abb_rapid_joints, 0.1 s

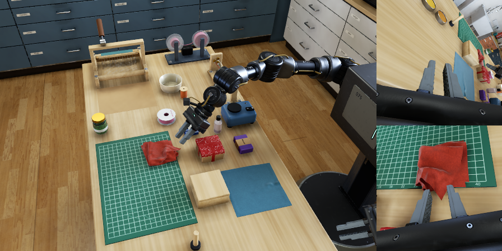R joints 102 6 -94 37 -54 -4 -69, 851 -119 873, 70 19 -69, 21 -98 -5, 28. L joints 157 90 -131 131 -51 -11 -25, 511 423 929, 86 -27 -43, 4 -81 59, 16. Torso joints 474. Camera 1067 797 1816, -19 -71 -68, -97 26 0
T_ROB_R: MoveAbsJ [101.9,6.2,-93.9,37.1,-53.5,-4.2,-68.9], vmax, fine, tool0;
T_ROB_R: g_MoveTo 28.2;
T_ROB_L: MoveAbsJ [157.4,90.5,-131.2,131.3,-51.4,-10.7,-25.1], vmax, fine, tool0;
T_ROB_L: g_MoveTo 15.7;
Set_torso [473.8];

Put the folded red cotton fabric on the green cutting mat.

T_ROB_R: MoveAbsJ [101.3,4.9,-94.2,33.8,-52.8,-2.3,-69.8], vmax, fine, tool0;
T_ROB_L: MoveAbsJ [157.4,90.4,-131.3,131.2,-51.3,-10.7,-25.2], vmax, fine, tool0;
